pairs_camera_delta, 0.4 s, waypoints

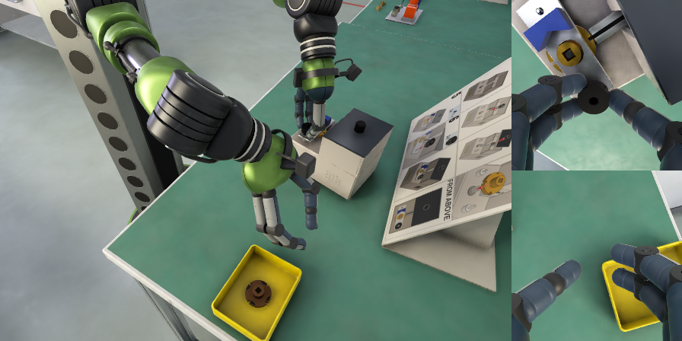R 68 88 449, 43 85 31, -68 52 -51, 24, tips 0 -21 145, 12 20 146, -12 20 146. L 110 -90 629, 0 68 74, 17 73 -66, 17, tips 0 17 145, 12 -17 146, -12 -17 146. Base. Camera 522, 0 -67 -74

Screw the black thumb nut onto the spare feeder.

R: position x=+0 y=+0 z=+0 thumb thumb_x=+0 thumb_y=+1 thumb_z=-1 middle middle_x=+0 middle_y=-1 middle_z=+0 | L: position x=-1 y=+0 z=+1 rotation rx=+0.0 ry=+26.9 rz=+29.5 grip=-15 thumb thumb_x=+0 thumb_y=-7 thumb_z=-3 index index_x=+0 index_y=+7 index_z=-3 middle middle_x=+0 middle_y=+6 middle_z=-2 | base forward=+0 left=+0 turn_left=+0.0
